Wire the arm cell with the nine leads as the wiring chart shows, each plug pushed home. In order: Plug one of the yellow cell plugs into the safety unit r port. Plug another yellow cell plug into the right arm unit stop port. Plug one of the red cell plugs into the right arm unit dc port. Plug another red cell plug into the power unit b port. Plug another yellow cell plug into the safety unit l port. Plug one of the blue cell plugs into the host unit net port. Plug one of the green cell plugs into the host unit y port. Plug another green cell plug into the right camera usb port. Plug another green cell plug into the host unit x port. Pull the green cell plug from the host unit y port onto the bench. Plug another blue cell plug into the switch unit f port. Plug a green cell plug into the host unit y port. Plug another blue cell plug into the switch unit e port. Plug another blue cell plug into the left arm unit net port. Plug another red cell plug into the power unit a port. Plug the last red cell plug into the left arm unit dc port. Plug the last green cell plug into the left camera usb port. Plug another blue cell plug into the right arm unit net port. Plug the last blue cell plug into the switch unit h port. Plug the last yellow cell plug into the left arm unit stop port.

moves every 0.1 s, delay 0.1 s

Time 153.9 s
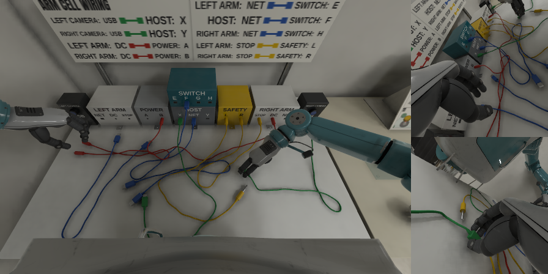C556 R536633304467594488422466448014t515531625i524561626m507560627e611573275 L410595311500600500423500436028t515474624i524432625m506432626e365530233 E500555

Rt502522492i498490496m499490494
Rt502523491i498489496m499489495
Rt502523491i498488496m499488495
hold
hold
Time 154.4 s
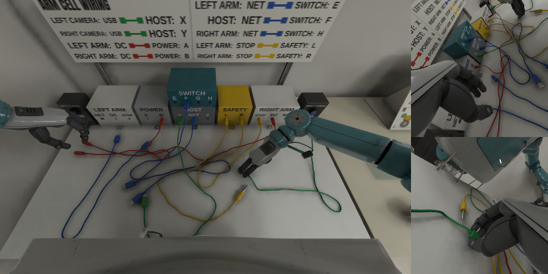C556 R536633304467594488422466448012t515534623i524561625m506560625e611573275 L410595311500600500423500436028t515474624i524432625m506432626e365530233 E500555

Rt503521492
hold
hold
R500493500e503494501
R499484500e505489501
R497474503501502499500
